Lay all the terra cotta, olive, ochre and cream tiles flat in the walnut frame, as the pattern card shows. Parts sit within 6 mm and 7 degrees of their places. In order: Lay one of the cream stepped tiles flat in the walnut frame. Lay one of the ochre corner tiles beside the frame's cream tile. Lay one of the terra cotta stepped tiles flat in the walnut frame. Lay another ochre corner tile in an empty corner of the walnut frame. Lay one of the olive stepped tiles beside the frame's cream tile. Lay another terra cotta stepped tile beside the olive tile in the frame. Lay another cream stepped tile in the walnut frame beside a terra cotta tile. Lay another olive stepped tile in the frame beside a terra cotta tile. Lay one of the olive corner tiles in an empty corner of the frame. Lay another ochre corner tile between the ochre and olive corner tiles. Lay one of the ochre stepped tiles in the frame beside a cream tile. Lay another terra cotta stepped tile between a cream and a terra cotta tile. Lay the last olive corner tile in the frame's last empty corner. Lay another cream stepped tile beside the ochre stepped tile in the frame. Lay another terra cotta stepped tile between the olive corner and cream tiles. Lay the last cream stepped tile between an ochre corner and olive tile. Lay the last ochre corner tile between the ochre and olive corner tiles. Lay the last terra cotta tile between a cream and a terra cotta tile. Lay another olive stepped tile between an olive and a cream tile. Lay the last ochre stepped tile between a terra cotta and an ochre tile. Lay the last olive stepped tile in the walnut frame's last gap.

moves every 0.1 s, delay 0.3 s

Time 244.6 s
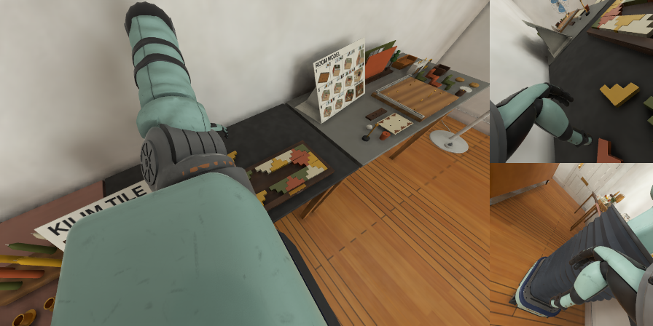C555 R577643204500600500402500479065t513501605i518578605m503578605e594570146 L459643383500600499425500433066t512500605i518421606m503421606e449529355 E566554

L476508484500471500500
L486507485500478500500
L496504488500485500500
L500502493500492500500
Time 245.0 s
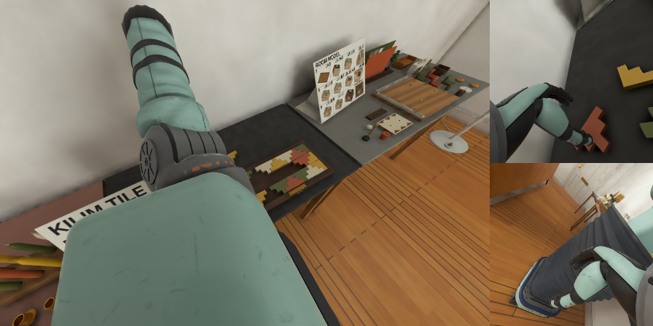C555 R577643204500600500402500479065t513501605i518578605m503578605e594570146 L445645378500600500467500406066t512500605i518421606m503421606e447530354 E566554

hold
hold
L500498499
hold
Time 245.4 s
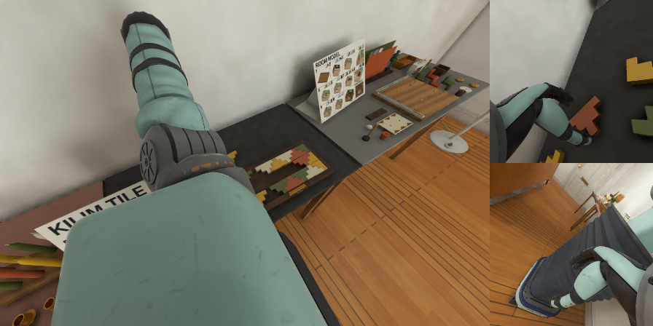C555 R577643204500600500402500479065t513501605i518578605m503578605e594570146 L443647374500600500486500401066t512500605i518421606m503421606e446532354 E566554

L500498499
L501498499
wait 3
L500507499
L499515499
L499516499
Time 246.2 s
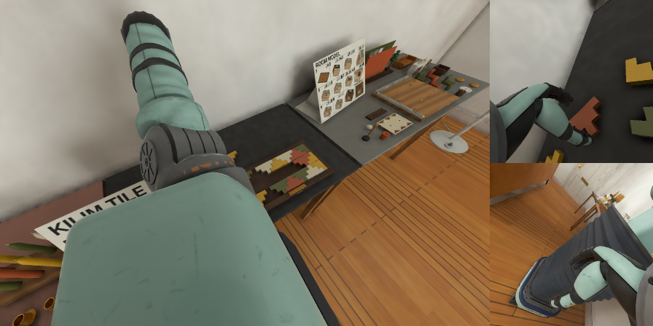C555 R577643204500600500402500479065t513501605i518578605m503578605e594570146 L443647374500600499485500401066t512500605i518421606m503421606e446532354 E566554

L500512499i500502500m500502500
L500507499t500494500i500507500m500508500
L500502499t500490500i500511500m500511500
L500500499i500511500m500512500
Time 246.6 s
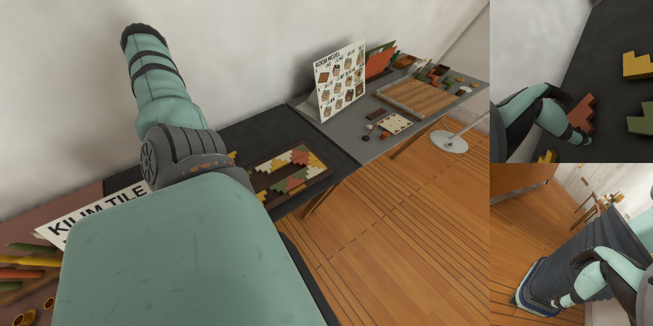C555 R577643204500600500402500479065t513501605i518578605m503578605e594570146 L443653374500600499485499401066t512500605i518421606m503421606e442537354 E566554

Lt500491500i500511500m500512500
Lt500497500i500502500m500502499
L499497499t501483498i500509498m500504498
L499493499t502470495i499516497m500507497
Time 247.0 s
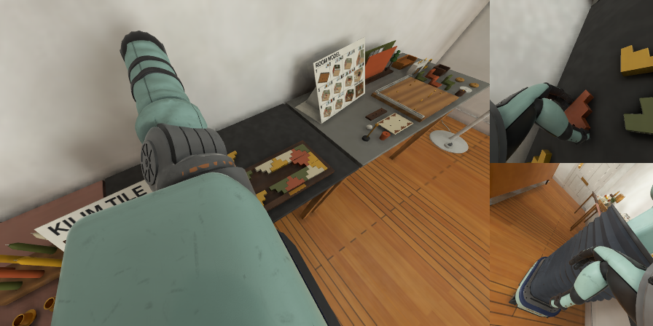C555 R577643204500600500402500479065t513501605i518578605m503578605e594570146 L443655374500600499485499401050t512493605i518430606m503430606e440539353 E566554

L500488499500501500500t502467493i499519496m500510497
L502487498500505500500t503466491i499522495m500513497
L503487497500511500500
L504483496500520500500
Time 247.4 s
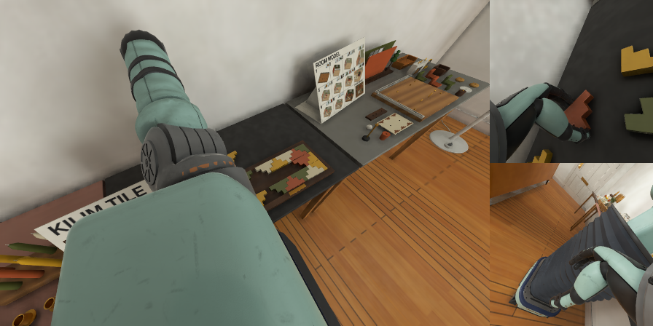C555 R577643204500600500402500479065t513501605i518578605m503578605e594570146 L443654374500600500485500401048t513492605i518432605m503431605e441538353 E566554

L506478494500527500500t502467492m501513497
L512480490500531500500
L518485487500533499500
L522491485500534499500
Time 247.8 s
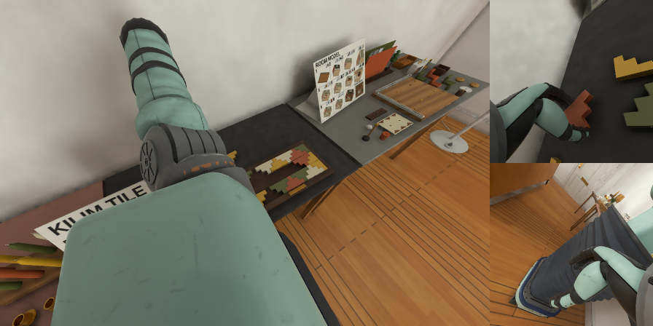C555 R577643204500600500402500479065t513501605i518578605m503578605e594570146 L444649373500600500468500405047t513491605i517432605m503432605e444533354 E566554

L525497483500534500500
L526499483500533500500
L526498483499532500500
L526498483499532499500
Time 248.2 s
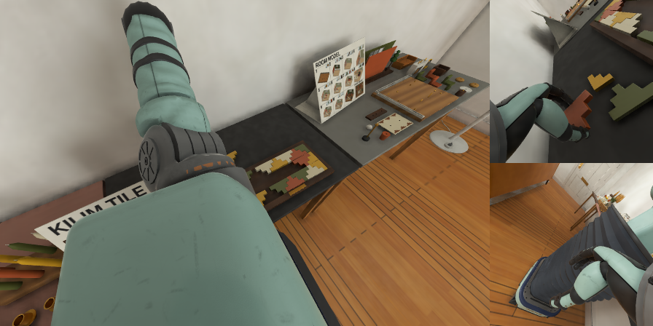C555 R577643204500600500402500479065t513501605i518578605m503578605e594570146 L452643368500600500428500431047t513491605i517432605m503432605e448528354 E566554

L526498484499531499500
L526496484500530500500
L526494484500529500500
L527495484499528500500
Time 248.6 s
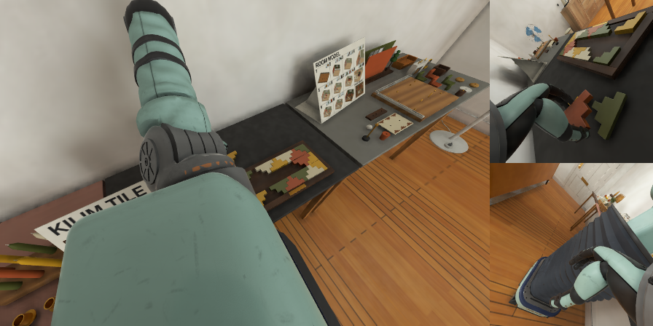C555 R577643204500600500402500479065t513501605i518578605m503578605e594570146 L463643361500600500404500473047t513491605i517432605m503432605e450527355 E566554

L527497484499527500500
L527499485500527499500
L527501485499526499500t501467492
L527501485499525500500
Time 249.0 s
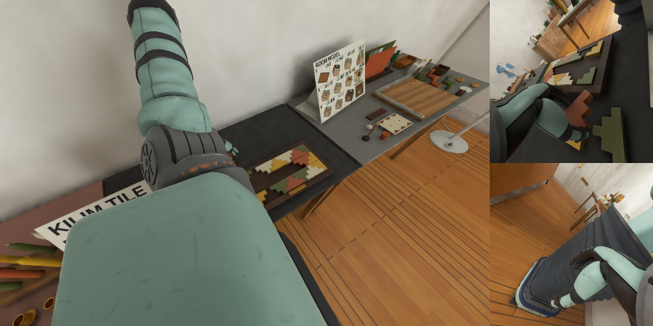C555 R577643204500600500402500479065t513501605i518578605m503578605e594570146 L474642355499600500401499517047t513491605i517432605m504432605e452526355 E566554

L527500485500525500500
L527500486500524499500
L526500487500522499500
L524501488500520500500
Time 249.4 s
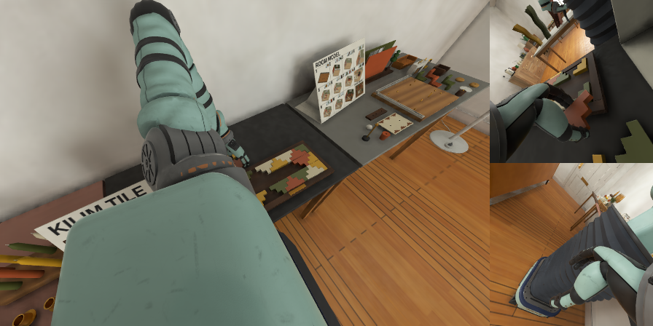C555 R577643204500600500402500479065t513501605i518578605m503578605e594570146 L486643348499600499416500554047t512491605i517432605m504432605e451529356 E566554

L521502490501517501500
L516502492501513500500
L510500494500509500500
L504498496
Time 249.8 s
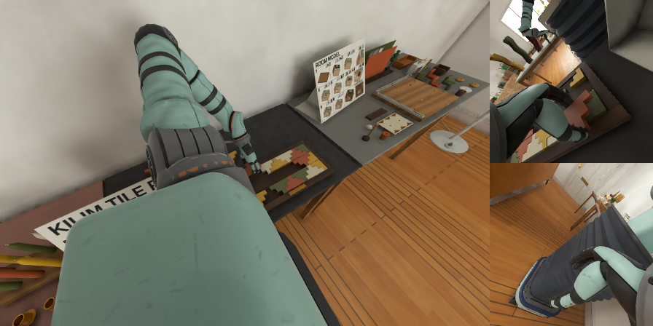C555 R577643204500600500402500479065t513501605i518578605m503578605e594570146 L498643343500600499439501579047t512491605i517432605m504432605e447539357 E566554

L501498498
hold
hold
hold
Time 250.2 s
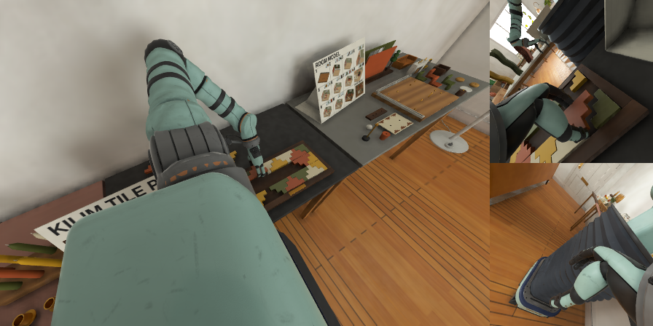C555 R577643204500600500402500479065t513501605i518578605m503578605e594569146 L503644341500600500450500587047t512491605i517432605m504432605e448545358 E566554

hold
L499499499
hold
hold
L499498499
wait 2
L499503499499501500500
L500507499498502500500
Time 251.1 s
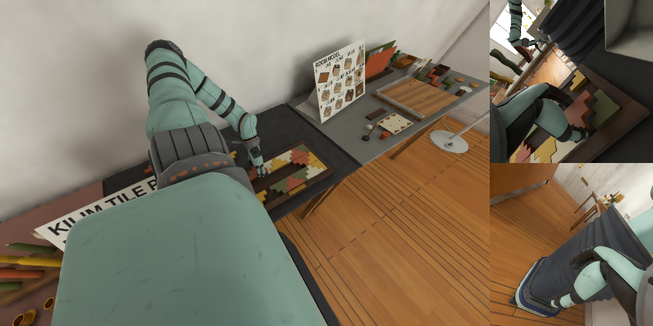C555 R577643204500600500402500479065t513501605i518578605m503578605e594569146 L503644341500600500450500587047t512491605i517432605m504432605e448545358 E566554

L500509499
L500508499
L499505499
L499502499
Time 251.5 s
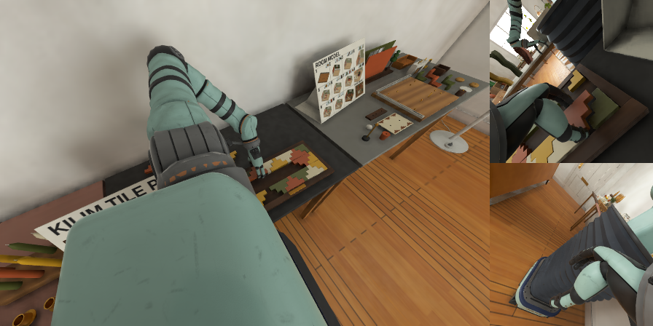C555 R577643204500600500402500479065t513501605i518578605m503578605e594570146 L503647341500600498452502588047t512491605i517432605m504432605e448548358 E566554

L499500499
L499500500t501475495i501517497m500510498
L499500500t500491500i500506500m500503500
Lt500501500i500499500m500499500
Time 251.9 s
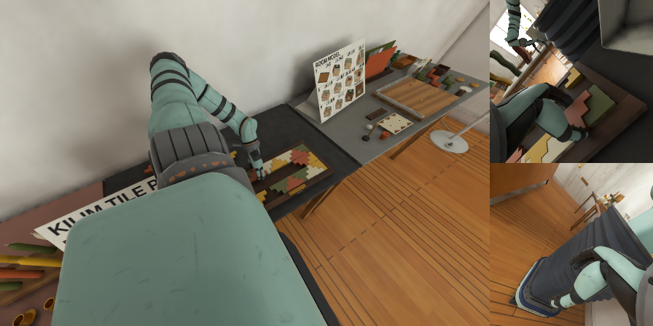C555 R577643204500600500402500479065t513501605i518578605m503578605e594569146 L503650341500600498452502587047t512491605i517432605m504432605e448551358 E566554

Lt500501500i499499500m500499500
L499497500t500501500i499498500m500498500
L499491499t500502500i500498500m500498500
L499485499t500506500i500495500m500495500
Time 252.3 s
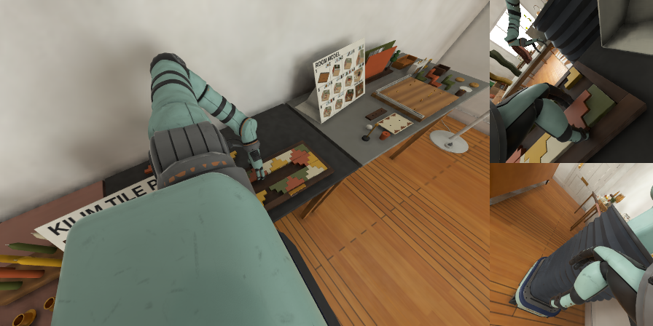C555 R577643204500600500402500479065t513501605i518578605m503578605e594570146 L503650341500600498452502587050t512493605i517431605m504430605e448552358 E566554

L494484499500504500500t501508500i501491500m500491500
L486485500500509500500t501505500i501493500m500494500
L472489501501514500500
L460494502501518500500
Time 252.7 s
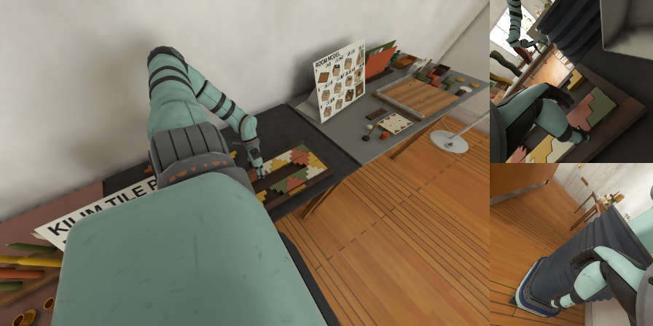C555 R577643204500600500402500479065t513501605i518578605m503578605e594570146 L503646341500600498452501588057t512497605i517427605m504427605e448548358 E566554

L450497503501522500500t500499500
L444498504501525500500
L442499504500527500500
L442499504500527501500
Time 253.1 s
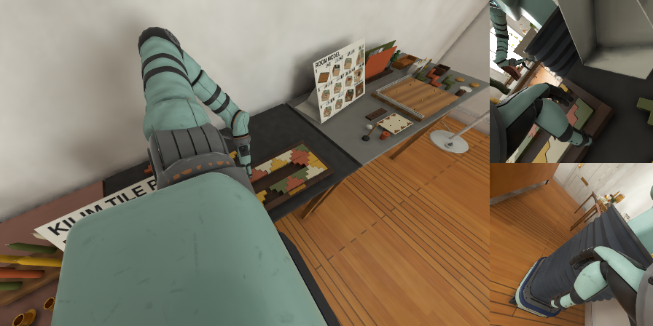C555 R577643204500600500402500479065t513501605i518578605m503578605e594570146 L489643342500600500474500596066t513500605i518421605m504422605e448539357 E566554

L442498504500526501500
L442498504500526501500
L441498504500527501500
L442499503500526501500
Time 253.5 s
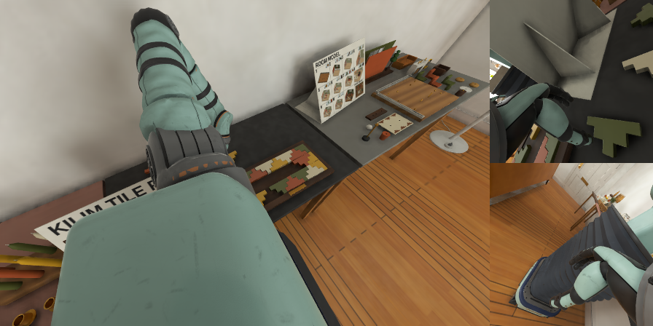C555 R577643204500600500402500479065t513501605i518578605m503578605e594570146 L464643344501600500513500599065t513500605i518421605m504422605e450531356 E566554

L447504503500524501500
L454508503501522501500
L466509502501516501500
L477507500500511501500
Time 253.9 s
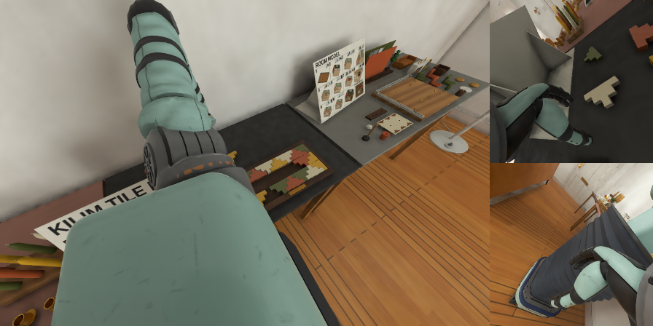C555 R577643204500600500402500479065t513501605i518578605m503578605e594570146 L440643346501600500549500587065t513500605i518421605m504422605e451528355 E566554

L488503500
L496500499501502500500
hold
hold
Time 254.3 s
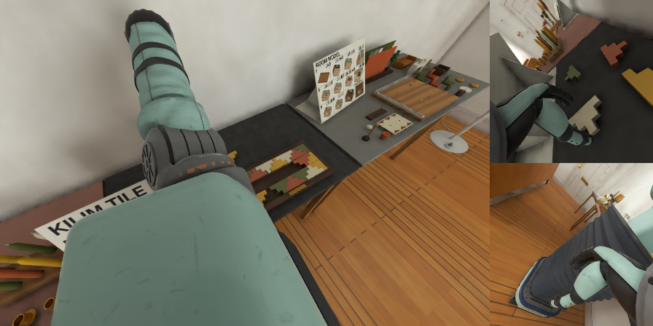C555 R577643204500600500402500479065t513501605i518578605m503578605e594570146 L427647346500600499567501574065t513500605i518421605m504422605e448531355 E566554

L500508499500501500500
L500517499
L499517499501501499500
L499512499t500498500i500503500m500503500
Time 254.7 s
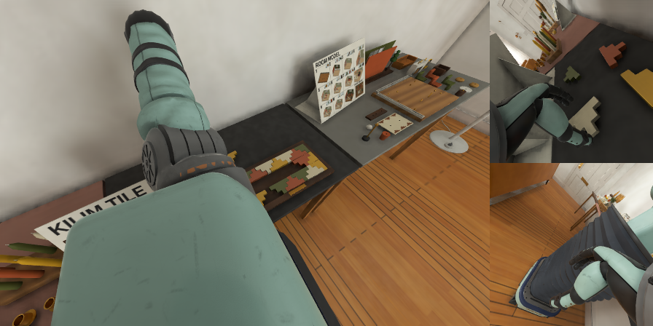C555 R577643204500600500402500479065t513501605i518578605m503578605e594570146 L426648346500600500568500574065t513500605i518421605m504422605e447531355 E566554

L500506499t500492500i500508500m500508500
L500502499t500489500i500512500m500512500
L500501498t500489500i500512500m500512500
Lt500494500i500512500m500512500
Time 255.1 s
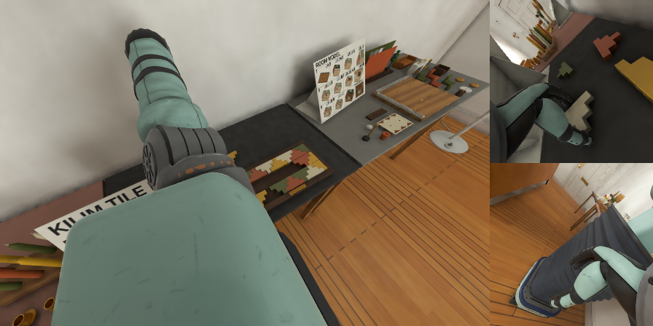C555 R577643204500600500402500479065t513501605i518578605m503578605e594570146 L427655346501600500569499573063t513499605i518423605m504423605e443538354 E566554

Li500503500m500501499
L500497500t501481498i499509499m500504498
L500493500t502467493i499515497m500506497
L500488499t502465492i499519496m500510498
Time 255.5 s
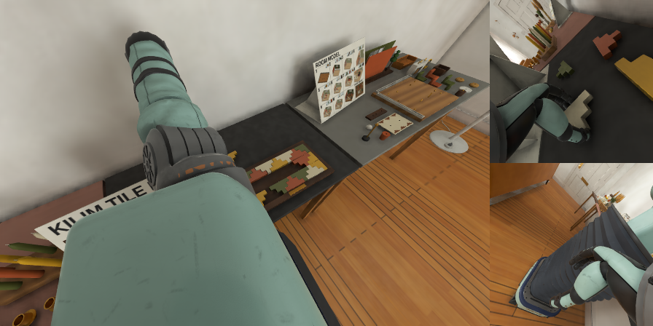C555 R577643204500600500402500479065t513501605i518578605m503578605e594570146 L426656346501600501569499573049t513495605i518433606m504433606e442540354 E566554

L502483500500499500500t502466491i500522495m500513497
L507479503500498501500i500523495m500514497
L517476507500496501500
L528475510499493500500
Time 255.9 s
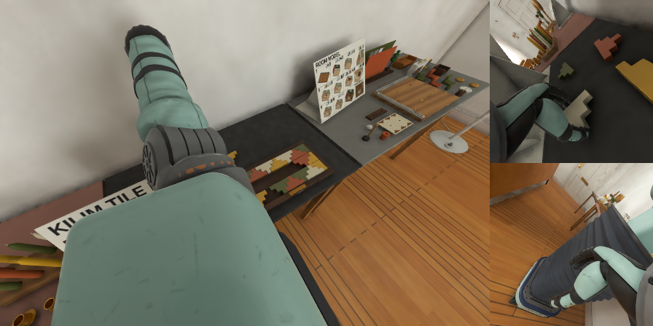C555 R577643204500600500402500479065t513501605i518578605m503578605e594570146 L427652346501600501569499573047t513491605i517431606m503431605e444537354 E566554

L542484512499491500500
L553494511500489500500
L558499505500487500500
L560499499500485499500
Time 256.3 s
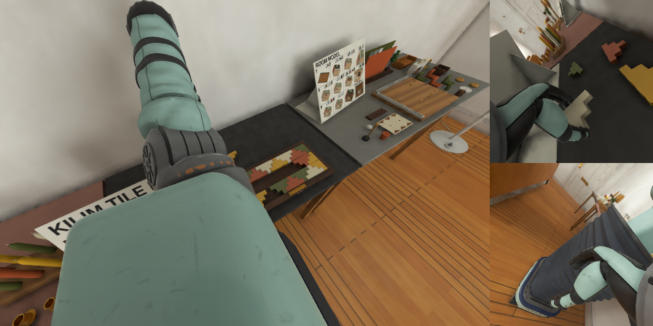C555 R577643204500600500402500479065t513501605i518578605m503578605e594570146 L436643350500600500563500578047t513491604i518432605m503432605e450528355 E566554

L560499494500483499500
L560499489500482499500
L559499483500480499500
L557499479500478499500
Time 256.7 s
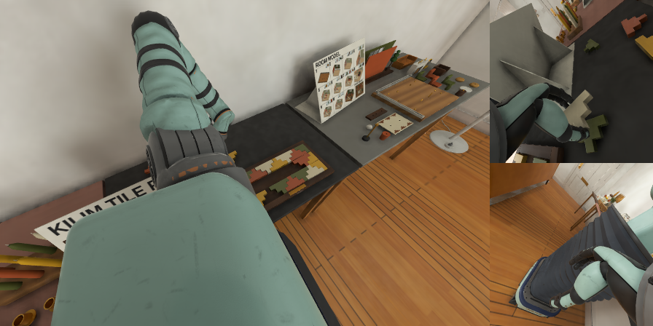C555 R577643204500600500402500479065t513501605i518578605m503578605e594570146 L462643352500600500545500589047t512491604i518432605m503432605e449532356 E566554

L555499474500477499500e499530502
L553499470500475499500
L550499465500473499500
L546500460500472499500
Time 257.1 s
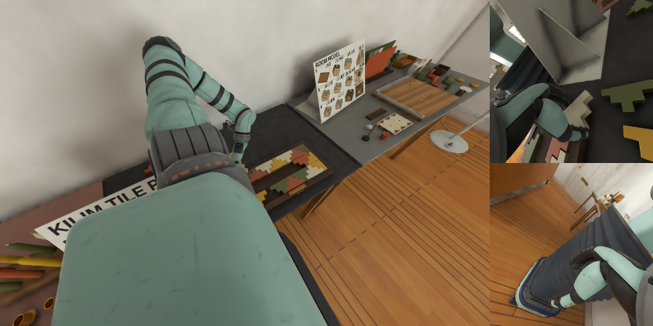C555 R577643204500600500402500479065t513501605i518578605m503578605e594570146 L487643345499600500516500599047t512491604i518432605m503432605e448543357 E566554

L538502458500472499500
L529503460500474499500
L519502466500480498500
L510501475500486498500
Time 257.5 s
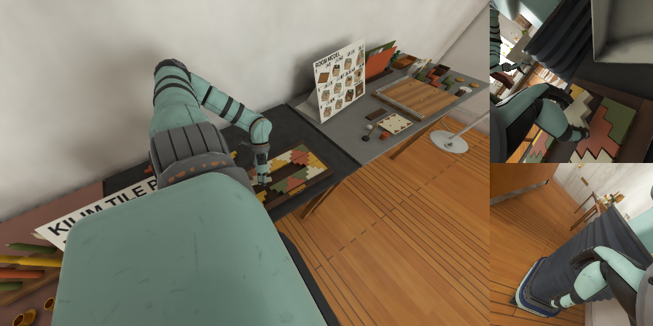C555 R577643204500600500402500479065t513501605i518578605m503578605e594570146 L509643330498600500476499597047t512491604i518432605m503432605e448555358 E566554

L504500486499492499500
hold
hold
L499499499500500499500
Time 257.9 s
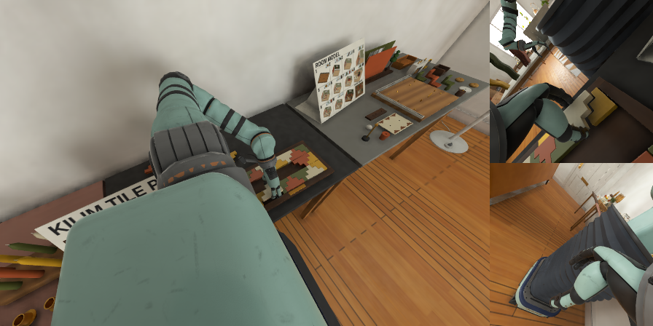C555 R577643204500600500402500479065t513501605i518578605m503578605e594570146 L516645318499600500451499587047t512491604i518432605m503432605e448563357 E566554

hold
hold
L500503499499501500500
L501507498498502500500
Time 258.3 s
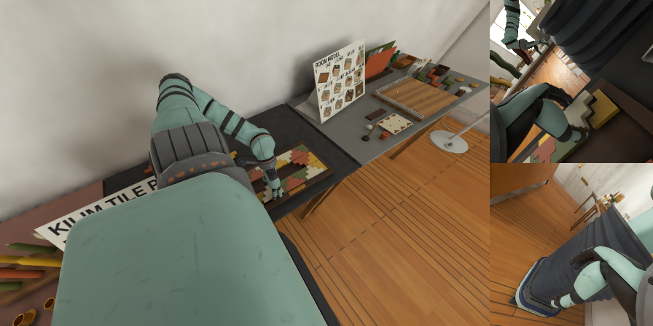C555 R577643204500600500402500479065t513501605i518578605m503578605e594570146 L516645317500600500450500587047t512491604i518432605m503432605e448563357 E566554

L501508498
L500507499
L499504500
L499502501
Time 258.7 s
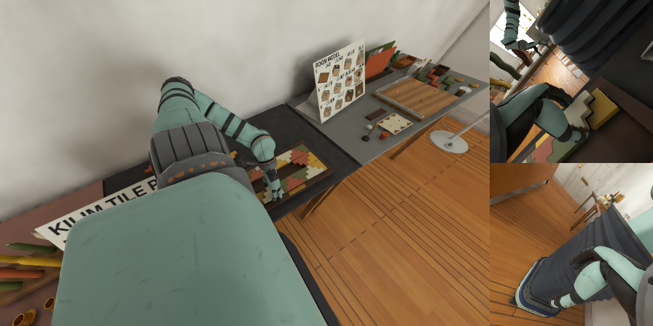C555 R577643204500600500402500479065t513501605i518578605m503578605e594570146 L517647317500600498452502588047t512491604i518432605m503432605e448566356 E566554

L499502500
L499502499
L499501499
L500500498t502474495i499517497m501510498
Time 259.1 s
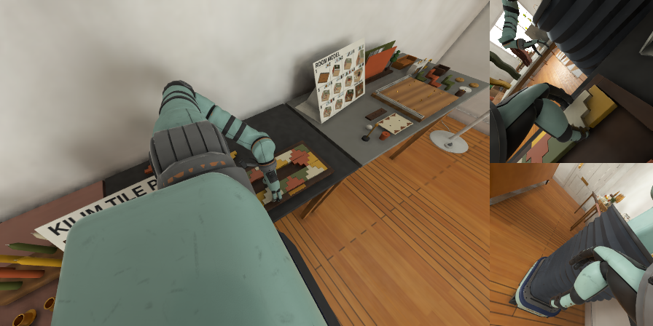C555 R577643204500600500402500479065t513501605i518578605m503578605e594570146 L517650317500600498452502588047t512491604i518432605m503432605e448568356 E566554

L500500498t501491500i500506500m500503500
Lt500501500i500499500m500499500
Li500498500m500498500
L499498499t500501500i500497500m500497500
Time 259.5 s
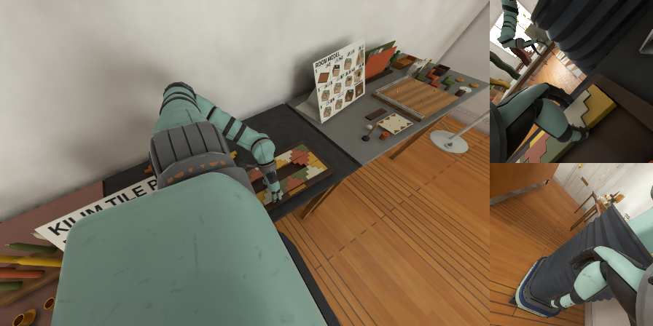C555 R577643204500600500402500479065t513501605i518578605m503578605e594570146 L517650317500600498452502588047t513492604i518432605m503432605e448569356 E566554

L499492499t500501500i500497500m500497500
L499486500t500505499i500494500m500494500
L497484503500503500500t500508500i500491500m500491500
L494486507501506500500t500505500i500494500m500494500
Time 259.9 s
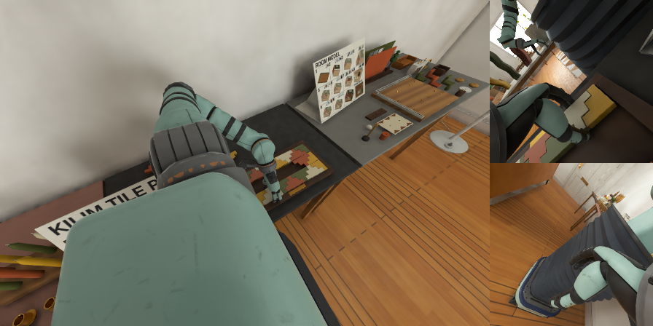C555 R577643204500600500402500479065t513501605i518578605m503578605e594570146 L517650317500600498452502588052t513495604i518430606m503430605e448569356 E566554

L488489515501510500500
L481491522501515500500t500499500
L474495528501519500500
L470498531501521500500
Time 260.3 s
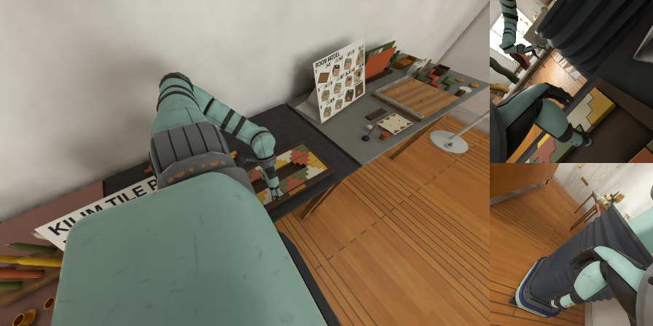C555 R577643204500600500402500479065t513501605i518578605m503578605e594570146 L515644319500600499457501591066t513501604i518422606m503422605e448563357 E566554

L469499532500523500500
L468499532500524501500
L468498532501526501500
L468498532501527501500
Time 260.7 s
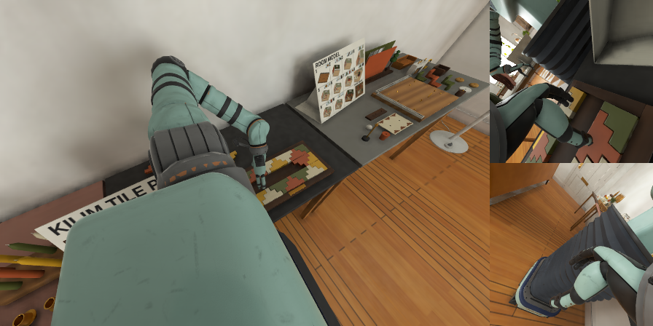C555 R577643204500600500402500479065t513501605i518578605m503578605e594570146 L504643332501600500485500599065t512500604i518422606m503422605e447553358 E566554

L469499533500528501500
L470499534500529501500
L472499535501530501500
L475501536502530501500
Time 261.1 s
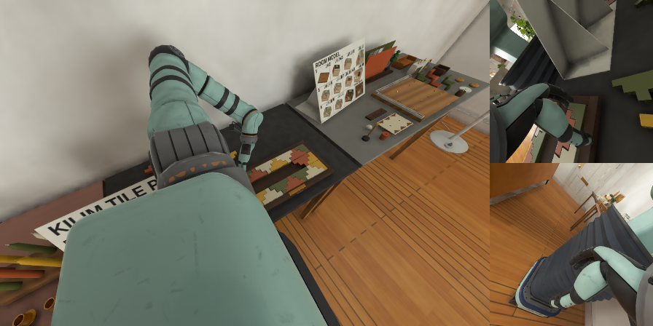C555 R577643204500600500402500479065t513501605i518578605m503578605e594570146 L490643346501600500524500597065t512500604i518422606m503422605e449548358 E566554

L479505534501529501500
L484509531501527501500
L490509524502521501500
L494506515502515501500
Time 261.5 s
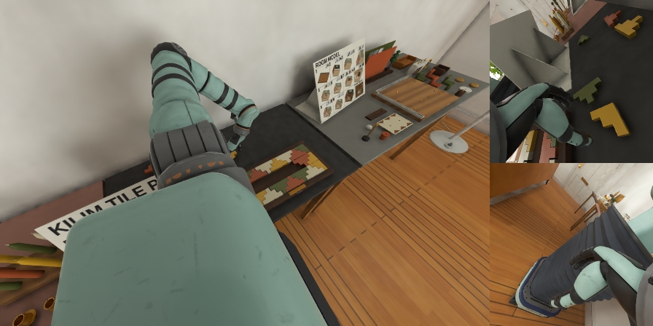C555 R577643204500600500402500479065t513501605i518578605m503578605e594570146 L479644362501600499564500577065t513500604i518422606m503422605e450547359 E566554

L496502507501508501500
hold
L499499499
hold
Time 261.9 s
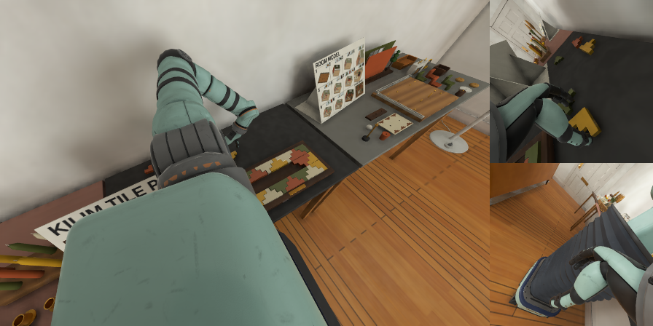C555 R577643204500600500402500479065t513501605i518578605m503578605e594570146 L475647371500600500583500556065t513500604i518422606m503422605e452550359 E566554

L500500499
L500508499501501499500
L500516499
L500516499500501499500
L500512499t500497500i500502500m500503500
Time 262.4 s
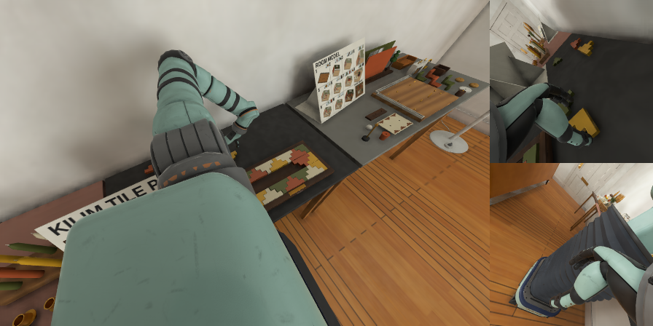C555 R577643204500600500402500479065t513501605i518578605m503578605e594570146 L475648371499600500583501556065t513500604i518422606m503422605e452551360 E566554

L499507499t500491500i500507500m500509500
L499502499t500487500i500511500m500512500
Lt500488500i500511500m500512500
L500500499t500493500i500511499m500509500
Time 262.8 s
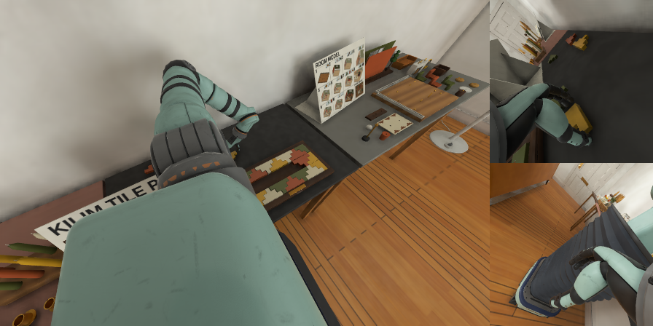C555 R577643204500600500402500479065t513501605i518578605m503578605e594570146 L475655371501600500584500555064t513499604i518422606m503422605e453557359 E566554

L500499499i500502500m500501500
L500497499t501481498i499509499m500505499
L500493499t502468493i499516497m501508497
L500488499500499500500t503466492i499519497m501511497
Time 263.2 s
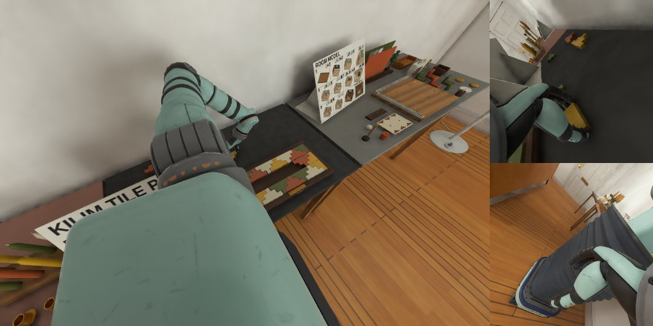C555 R577643204500600500402500479065t513501605i518578605m503578605e594570146 L475656371501600500584499555049t513493605i518431606m503431606e453558359 E566554

L500484497500494500500t503465491i500521496m501513497
L502481493500488500500i500522496m500514497
L505477486500480500500
L509475478500473500500
